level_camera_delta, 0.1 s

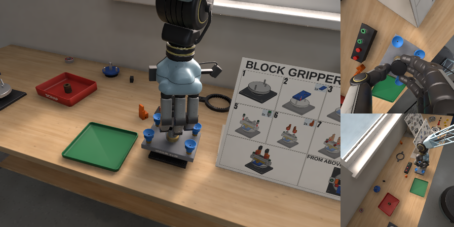R 30 352 429, -1 100 0, 17 0 -99, 38, tips 0 -28 176, 30 16 175, 0 33 179, -30 16 175. Camera 473, 4 61 79, 100 -6 0

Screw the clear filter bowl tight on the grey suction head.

R500500499500499500486t500504498i500500500m500495499r500500500
